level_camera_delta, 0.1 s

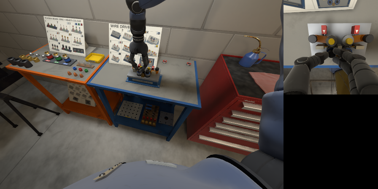R -19 421 575, 0 100 0, 95 0 -33, 12, tips 0 -18 176, 15 16 178, -15 16 179. Base. Camera 536, 0 77 63, 100 0 0

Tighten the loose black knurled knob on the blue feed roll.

R500501502500552500497t500502500i500499500m500497499 B500500500
